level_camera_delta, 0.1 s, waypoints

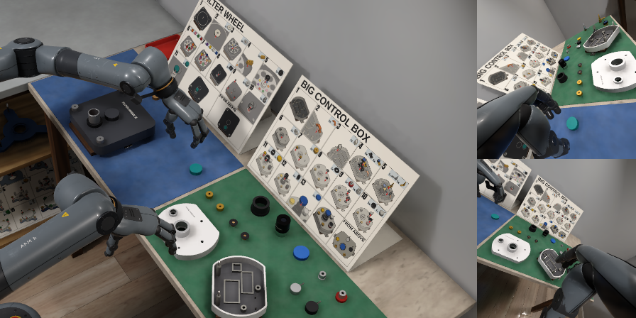R -115 1084 811, 0 100 0, 94 0 35, 96, tips 17 -13 122, 29 106 123, 6 107 125, -18 107 121. L -47 1208 1257, -1 100 0, -94 -1 34, 46, tips 16 -15 123, 26 -78 125, 6 -78 124, -13 -40 67. Base. Camera 2180, 6 71 70, 100 -8 0

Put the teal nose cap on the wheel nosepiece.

R500500500500500500500 L529514487500496499501t500499500i500500500m500500500r500500500 B500500500
